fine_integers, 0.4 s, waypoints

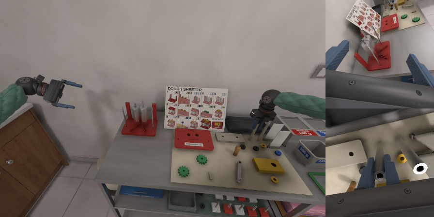R 643 -700 982, 1 0 -100, -28 -96 0, 17. L 848 296 1198, -11 -94 -31, -79 28 -55, 110. Base. Camera 149 -20 1569, 79 -16 -59, -20 -98 0
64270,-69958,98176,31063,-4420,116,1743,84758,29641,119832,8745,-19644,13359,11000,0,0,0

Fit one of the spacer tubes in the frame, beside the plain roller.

64796,-68261,106018,31065,-4421,111,29,84737,29634,119847,8730,-19640,13376,11000,-1,0,2
